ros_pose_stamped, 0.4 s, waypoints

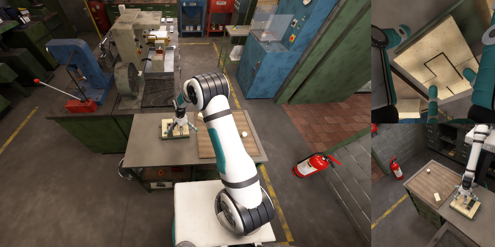R 598 176 70, -1 1 -100, 100 3 -1, 110, tips 0 -62 147, 110 -35 132, 37 50 146, -38 52 146, -113 -36 129. Base. Camera 18 183 893, 60 -4 -80, -7 -100 0
pose: {position: {x: 0.5983, y: 0.1762, z: 0.0702}, orientation: {x: -0.696, y: -0.718, z: 0.000, w: 0.005}}
gripper: {position: 0.1100}
thumb: {thumb_x: 0.0000, thumb_y: -0.0619, thumb_z: 0.1467}
index: {index_x: 0.1099, index_y: -0.0355, index_z: 0.1319}
middle: {middle_x: 0.0371, middle_y: 0.0505, middle_z: 0.1465}
ring: {ring_x: -0.0379, ring_y: 0.0522, ring_z: 0.1462}
little: {little_x: -0.1127, little_y: -0.0364, little_z: 0.1290}
base: {forward: 0.0000, left: 0.0000, turn_left: 0.000}

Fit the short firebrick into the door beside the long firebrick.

pose: {position: {x: 0.6053, y: 0.1650, z: 0.1195}, orientation: {x: -0.716, y: -0.699, z: 0.000, w: 0.004}}
gripper: {position: 0.1090}
index: {index_x: 0.1135, index_y: -0.0365, index_z: 0.1283}
middle: {middle_x: 0.0369, middle_y: 0.0501, middle_z: 0.1465}
ring: {ring_x: -0.0368, ring_y: 0.0503, ring_z: 0.1462}
little: {little_x: -0.1123, little_y: -0.0363, little_z: 0.1295}
base: {forward: -0.0001, left: 0.0000, turn_left: 0.000}
